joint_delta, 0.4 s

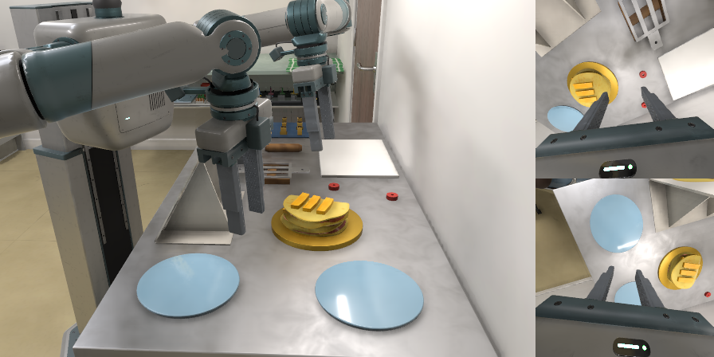R joints 99 53 -87 101 -79 94 -132, 600 -314 150, 0 11 -99, 0 99 11, 50. L joints 101 25 -88 109 -88 92 -94, 579 61 149, 17 0 -99, -4 100 -1, 76. Torso joints 650. Camera 913 -831 478, -43 81 -41, 89 46 -2

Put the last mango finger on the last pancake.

L513628510521566531417500
